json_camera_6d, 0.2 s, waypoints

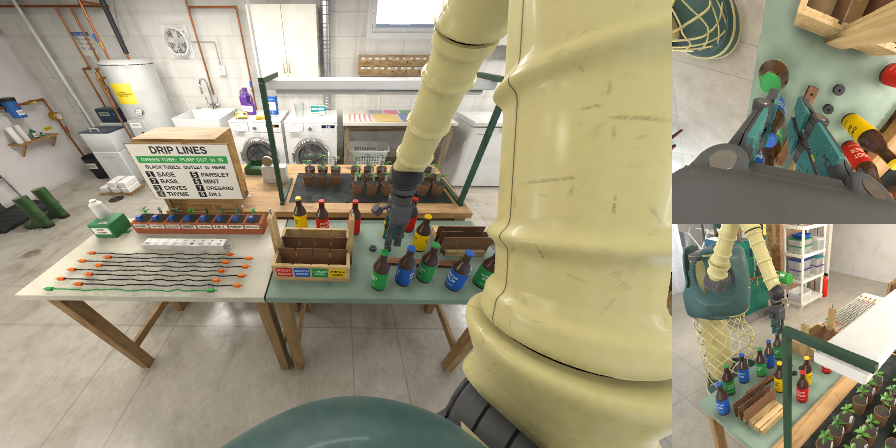R 185 46 739, -1 78 63, 2 -63 78, 22. Base. Camera 1515, 0 -78 -62
{"arm": {"position": [0.185, 0.046, 0.739], "rotation": [-1.000, -0.020, 0.016, 0.025, -0.628, 0.778], "gripper": 0.022}, "base": [0.000, 0.000, 0.000]}

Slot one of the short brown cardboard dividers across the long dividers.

{"arm": {"position": [0.240, 0.038, 0.751], "rotation": [-1.000, -0.014, 0.021, 0.026, -0.626, 0.779], "gripper": 0.022}, "base": [0.000, 0.000, 0.000]}
